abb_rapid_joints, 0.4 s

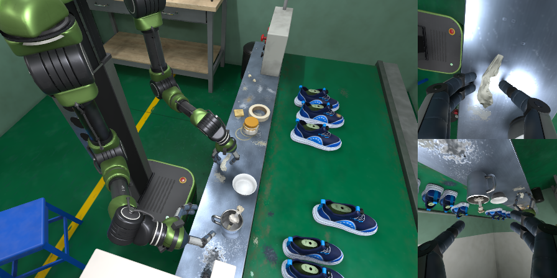R joints 47 -8 120 -128 73 12, 460 -345 937, 47 67 -57, -82 58 0, 79, tips 0 -49 145, 12 48 147, -12 48 146. L joints -35 -2 102 -26 -69 -137, 451 15 767, 0 0 -100, 100 8 0, 39, tips 0 29 146, 12 -27 147, -12 -28 147. Torso joints 606. Camera 573 -612 1680, -19 61 -77, 96 29 -1
T_ROB_R: MoveAbsJ [47.1,-8.0,120.2,-128.5,72.6,12.0], vmax, fine, tool0;
T_ROB_R: g_MoveTo 79.4;
T_ROB_R: Set_thumb [0.0,-48.7,145.3];
T_ROB_R: Set_index [11.5,47.6,146.6];
T_ROB_R: Set_middle [-11.5,47.9,146.3];
T_ROB_L: MoveAbsJ [-35.2,-2.3,101.6,-26.5,-68.7,-137.2], vmax, fine, tool0;
T_ROB_L: g_MoveTo 39.1;
T_ROB_L: Set_thumb [0.0,28.8,145.6];
T_ROB_L: Set_index [11.5,-27.2,146.8];
T_ROB_L: Set_middle [-11.5,-27.6,146.7];
Set_torso [605.8];

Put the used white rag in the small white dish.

T_ROB_R: MoveAbsJ [47.1,-7.9,120.2,-128.5,72.6,12.1], vmax, fine, tool0;
T_ROB_R: g_MoveTo 80.1;
T_ROB_R: Set_thumb [0.0,-48.2,145.3];
T_ROB_R: Set_index [11.5,48.0,146.6];
T_ROB_R: Set_middle [-11.5,47.7,146.3];
T_ROB_L: MoveAbsJ [-35.4,-2.3,101.5,-26.6,-68.6,-136.8], vmax, fine, tool0;
T_ROB_L: g_MoveTo 29.9;
T_ROB_L: Set_thumb [0.0,23.9,145.5];
T_ROB_L: Set_index [11.5,-22.1,146.6];
T_ROB_L: Set_middle [-11.5,-22.5,146.5];
